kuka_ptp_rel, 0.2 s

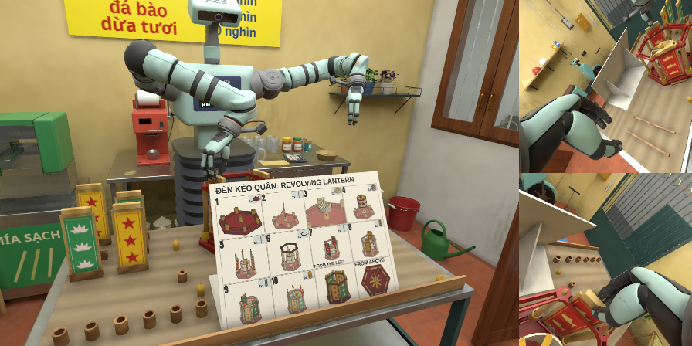R joints 99 33 -101 87 -141 117 -82, 507 -126 239, 1 -4 -100, 41 -91 4, 7, tips 13 28 104, 18 47 106, 3 48 105. L joints 36 104 -29 114 124 -61 13, 410 367 350, 0 0 -100, -87 50 0, 29, tips 12 -19 104, 17 -60 106, 3 -60 105. Torso joints 454. Base. Camera 1237 -321 510, -87 38 -33, 39 92 3

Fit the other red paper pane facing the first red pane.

R: PTP_REL {A1 -0.53, A2 -0.18, A3 -0.13, A4 -0.15, A5 -0.21, A6 -0.41, A7 0.41}
R: GRIP(0.0)
L: GRIP(29.0)
